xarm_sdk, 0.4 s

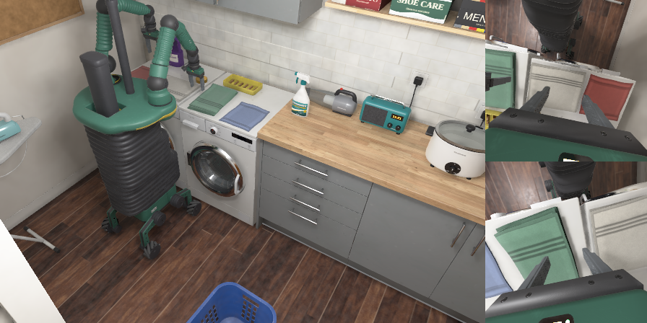R 475 -121 956, 9 0 -100, 0 100 0, 76. L 422 169 1138, 0 -1 -100, 1 100 -1, 76. Base. Camera -1198 -1541 2205, 64 40 -66, 54 -84 1
right.set_servo_cartesian([475.3, -121.0, 956.3, 179.8, 5.4, 180.0])
right.set_gripper_position(588)
left.set_servo_cartesian([422.3, 168.8, 1138.4, -179.7, 0.0, 179.5])
left.set_gripper_position(587)
base.move(0.0, 0.0, 0.0)

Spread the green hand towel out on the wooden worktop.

right.set_servo_cartesian([419.4, -161.8, 966.5, 180.0, 0.1, 180.1])
left.set_servo_cartesian([422.1, 168.5, 1138.6, -179.8, 0.1, 179.5])
base.move(0.0, 0.1, 0.0)
